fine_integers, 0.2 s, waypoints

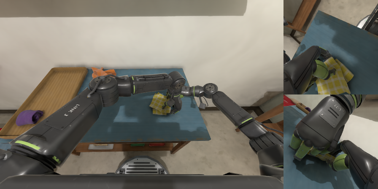R 504 -180 788, 16 44 -88, 31 83 47, 0, tips 16 41 123, 24 56 125, 6 55 125, -10 43 56, -22 42 51. L 415 -146 788, 16 43 -89, 31 83 46, 22, tips 15 -29 124, 24 -65 125, 6 -65 125, -10 -40 66, -22 -39 59. Base. Head 0 51. Camera 98 -3 1330, 62 0 -78, 0 -100 0
50422,-18036,78777,5226,29242,7357,0,1559,4078,12307,2358,5625,12468,633,5529,12488,-1001,4331,5574,-2189,4181,5075,41525,-14623,78779,5212,29269,7137,2176,1486,-2855,12424,2360,-6521,12535,628,-6541,12514,-1026,-4025,6627,-2178,-3918,5941,0,0,0,17,8986

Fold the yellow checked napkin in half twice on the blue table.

50417,-18025,78801,5227,29239,7361,0,1720,5558,11718,2196,4824,12167,547,4699,12061,-1039,4288,5572,-2147,4169,5097,41244,-14325,79744,5248,29350,7048,3544,1478,-2074,12430,2373,-7246,12537,628,-7141,12515,-1033,-4003,6585,-2166,-3895,5956,19,1,0,17,8968
